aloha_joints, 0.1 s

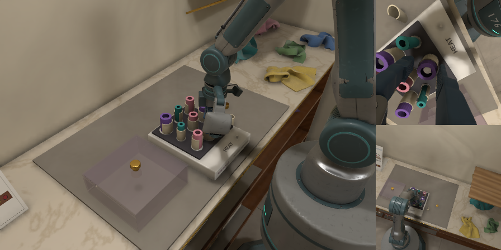R joints 15 13 136 1 29 -37, 382 -93 111, 2 1 -100, -35 94 0, 53. Torso joints 151. Camera 239 601 727, 23 -73 -65, -95 -31 1
[0.266, 0.233, 2.376, 0.024, 0.509, -0.642, 0.59, 0.151]

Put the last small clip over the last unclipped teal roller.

[0.297, 0.152, 2.343, 0.018, 0.628, -0.708, 0.59, 0.151]
